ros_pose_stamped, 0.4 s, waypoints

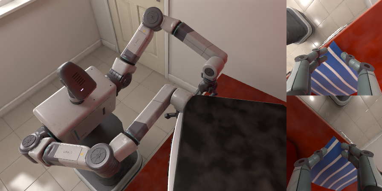R 513 274 952, 2 8 -100, -70 72 4, 34, tips 0 -27 146, 12 25 147, -12 25 147. L 507 483 950, -2 -2 -100, 67 74 -3, 34, tips 0 26 145, 12 -25 146, -12 -25 146. Camera 763 -191 1868, -46 42 -78, 75 65 -9
right_pose: {position: {x: 0.5127, y: 0.2741, z: 0.9519}, orientation: {x: -0.375, y: 0.926, z: 0.031, w: 0.026}}
right_gripper: {position: 0.0342}
right_thumb: {thumb_x: 0.0000, thumb_y: -0.0266, thumb_z: 0.1458}
right_index: {index_x: 0.0115, index_y: 0.0248, index_z: 0.1466}
right_middle: {middle_x: -0.0115, middle_y: 0.0248, middle_z: 0.1466}
left_pose: {position: {x: 0.5074, y: 0.4832, z: 0.9496}, orientation: {x: -0.361, y: -0.932, z: 0.014, w: 0.004}}
left_gripper: {position: 0.0337}
left_thumb: {thumb_x: 0.0000, thumb_y: 0.0260, thumb_z: 0.1455}
left_index: {index_x: 0.0115, index_y: -0.0246, index_z: 0.1461}
left_middle: {middle_x: -0.0115, middle_y: -0.0250, middle_z: 0.1463}

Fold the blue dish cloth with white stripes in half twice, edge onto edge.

right_pose: {position: {x: 0.5122, y: 0.2696, z: 0.9264}, orientation: {x: -0.366, y: 0.930, z: 0.027, w: 0.022}}
right_index: {index_x: 0.0115, index_y: 0.0247, index_z: 0.1470}
right_middle: {middle_x: -0.0115, middle_y: 0.0247, middle_z: 0.1470}
left_pose: {position: {x: 0.5051, y: 0.4822, z: 0.9230}, orientation: {x: -0.349, y: -0.937, z: 0.015, w: 0.005}}
left_gripper: {position: 0.0342}
left_thumb: {thumb_x: 0.0000, thumb_y: 0.0264, thumb_z: 0.1449}
left_index: {index_x: 0.0115, index_y: -0.0249, index_z: 0.1462}
left_middle: {middle_x: -0.0115, middle_y: -0.0253, middle_z: 0.1463}
